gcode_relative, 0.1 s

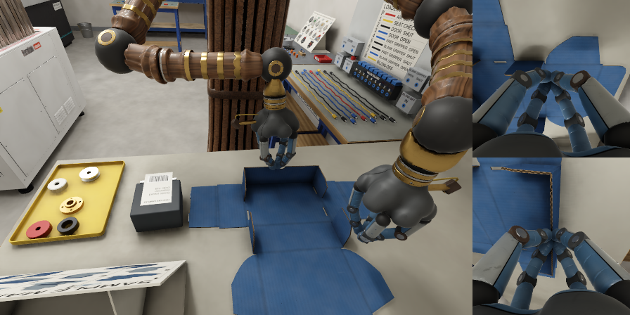R 572 16 93, 18 12 -98, -70 72 -4, 6, tips 0 -11 177, 10 2 181, 0 14 180, -10 2 177. L 827 165 107, 0 0 -100, 71 71 0, 2, tips 0 11 180, 12 0 180, 1 -11 181, -11 -1 181. Base. Camera 1075 -183 549, -76 12 -64, 10 99 6

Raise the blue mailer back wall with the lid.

T1 G91 G1 X0.0 Y0.0 Z0.0 A0.0 B0.0 C0.0 S0.0
T2 G91 G1 X0.0 Y0.0 Z0.0 A0.0 B0.0 C0.0 S0.0
